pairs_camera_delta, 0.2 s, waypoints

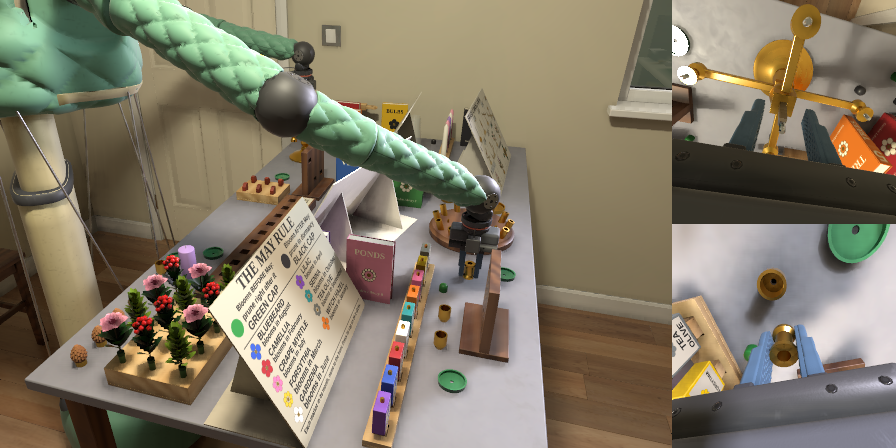R 327 116 1281, 0 88 47, 96 14 -25, 25. L -122 -442 2012, 0 88 47, 28 -45 85, 43. Base. Camera 750, 0 -88 -47

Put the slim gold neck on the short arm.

R: position x=+1 y=-56 z=-29 rotation rx=+0.3 ry=-0.5 rz=-0.4 grip=-9 | L: position x=-6 y=-40 z=-38 rotation rx=-0.3 ry=+0.0 rz=-0.3 | base forward=+0 left=+0 turn_left=+0.0
